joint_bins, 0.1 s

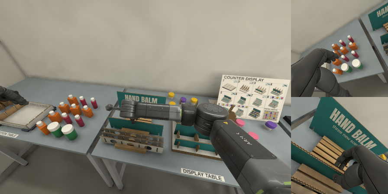R joints 74 8 -88 86 38 -90 93, 511 34 970, 0 0 -100, 97 -25 0, 17, tips 15 31 124, 23 63 125, 6 63 125, -10 40 66, -22 39 59. L joints 68 96 -41 119 90 -79 25, 359 430 1215, 0 0 -100, -100 0 0, 96, tips 15 12 123, 21 -106 124, 4 -106 125, -13 -107 122, -28 -104 102. Torso joints 386. Base. Head -3 39. Camera 77 -2 1490, 78 -5 -62, -6 -100 0

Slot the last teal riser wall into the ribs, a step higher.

127 128 127 127 127 129 128 45 128 128 128 128 128 128 128 128 128 128 128 128 128 128 128 128 128 128 128 128 128 128 255 128 128 128 128 128 128 128 128 128 128 128 128 128 128 128 128 128 128 128 128 128
